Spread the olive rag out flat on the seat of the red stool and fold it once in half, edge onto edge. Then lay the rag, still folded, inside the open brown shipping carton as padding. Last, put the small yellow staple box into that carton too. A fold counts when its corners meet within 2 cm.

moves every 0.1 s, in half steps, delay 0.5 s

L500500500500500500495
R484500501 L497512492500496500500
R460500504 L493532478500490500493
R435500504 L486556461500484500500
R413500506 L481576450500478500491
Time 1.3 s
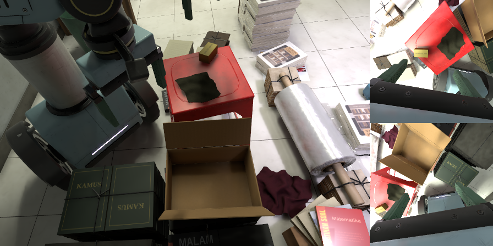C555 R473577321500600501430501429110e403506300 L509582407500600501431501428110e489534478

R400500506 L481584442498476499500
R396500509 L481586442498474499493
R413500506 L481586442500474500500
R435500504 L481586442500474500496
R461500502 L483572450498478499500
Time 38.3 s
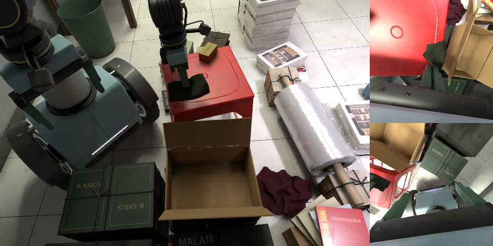C555 R439580323500600500430500429110e381501282 L492619368512598482506481402004e471578450

L499492454490498493500e499498472
L502496479
L501500494
L500500500497500501500
hold
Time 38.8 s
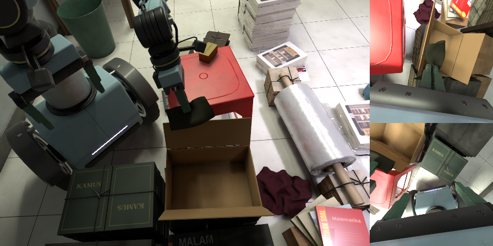C555 R439580323500600500430500428110e381501282 L493615339526590465505462408004e467582429

hold
hold
hold
hold
hold
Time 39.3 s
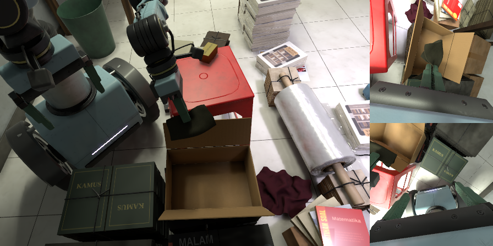C555 R439580323500600500430500428110e381501282 L493614335528588462505459409004e467581428

hold
L498522490
L498548478
L498566470
L496574464
L496580464
L496580464
L497580462
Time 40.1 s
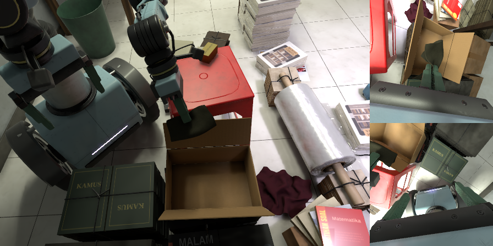C555 R439580323500600500430500429110e381501282 L493617333528588462505459409004e466582426

L495580461
L497578462
L498576465
L498564470
L498550474
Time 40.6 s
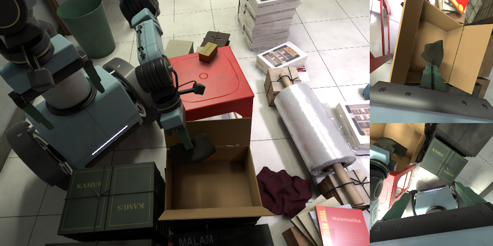C555 R439580323500600500430500428110e381501282 L492639324528588462505459409004e459583416

L498542478
L498536483
L500520491
hold
L500500500
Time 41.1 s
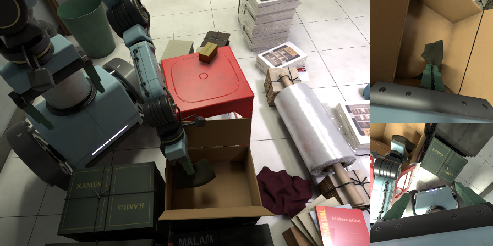C555 R439580323500600500430500428110e381501282 L491659315528588462505459409004e454579399

hold
hold
L498500499500500500520
hold
hold
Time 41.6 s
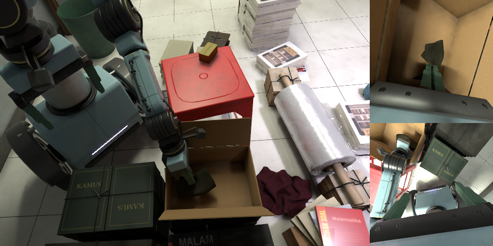C555 R439580323500600500430500428110e381501282 L491665312528588462505459409004e452574390

hold
L502496501
L502480510
L501462519e520534569
L503442529
L502426535
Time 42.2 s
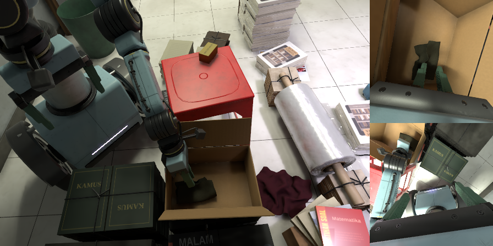C555 R439580323500600500430500429110e381501282 L491665312528588462505459409024e452574390

L503414542
L504406543
L504404543
L504404543e529496552
L504404543e530492545
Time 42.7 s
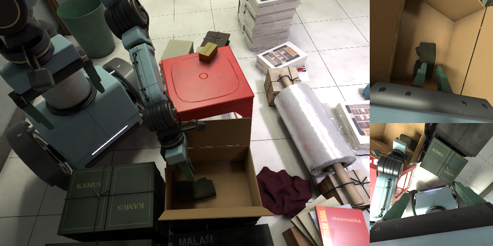C555 R439580323500600500430500429110e381501282 L491654317528588462505459409024e457582407

L504408543e528490537
L503428533
L504450522
L501474512
hold
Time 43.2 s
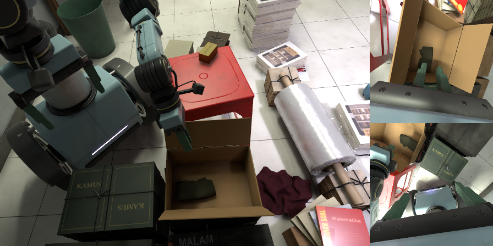C555 R439580323500600500430500428110e381501282 L493629328528588461505459409024e464583424

L502500501
L502500501
L501500503500500500504
L506500523504492500500
L512502549510482498506
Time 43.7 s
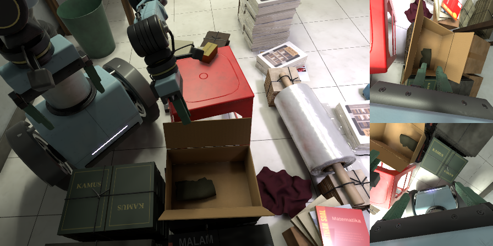C555 R439580323500600500430500429110e381501282 L493614335528588462505459409024e467581428

L518504577514474499500
L521506597518468500506
L525506608521464500500e503498547
L525506611522462498506e504496548
L525506611522462498500
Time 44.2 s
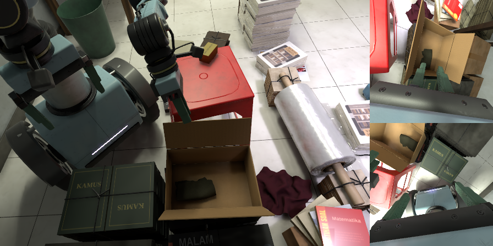C555 R439580323500600500430500428110e381501282 L494614339530589465509461408034e467582430

L524506610521462500506
L523504611521462500500
L521504610521464500506
L521504610522464498500e502490544
L521504610522462498506e503488542
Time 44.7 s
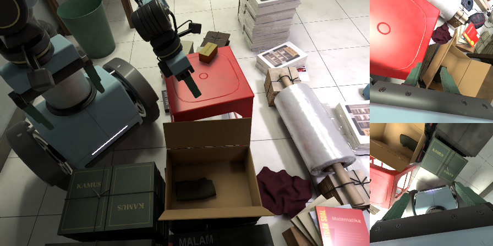C555 R439580323500600500430500428110e381501282 L500615366538592492537476410046e467582443

L520504608521462500500e504484543
L518504602521464500500e533458553
L514502584516472499500e545444551
L511500560512480499500e535456536
L504500531506490501500e516478517
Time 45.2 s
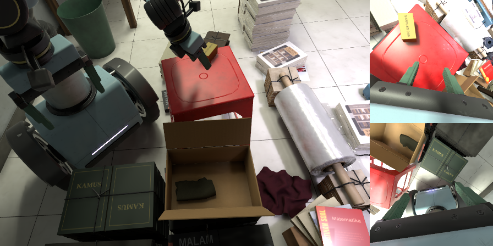C555 R439580323500600500430500429110e381501282 L506616396537590522566491425064e466580455

L502500510502496501503e506494505
hold
hold
hold
hold
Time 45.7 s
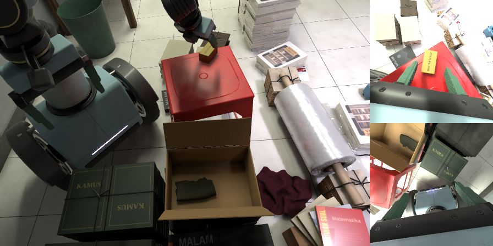C555 R439580323500600500430500429110e381501282 L510617418529585544583500444064e474570466

L500500500
hold
hold
L502518501
L502536501
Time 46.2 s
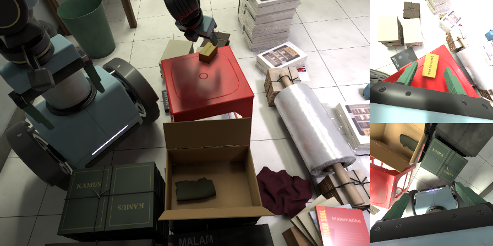C555 R439580323500600500430500428110e381501282 L510617419529585544584500445067e474570466

L501546503
L501546503500498500500
L502542501
L502536501
L502520501
hold
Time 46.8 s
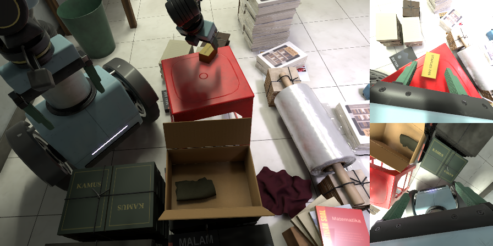C555 R439580323500600500430500428110e381501282 L511623419529585544584500445067e472571465

hold
L500500500500500500460
L500500500500500500460
L500500500500500500460
L500500500500500500460
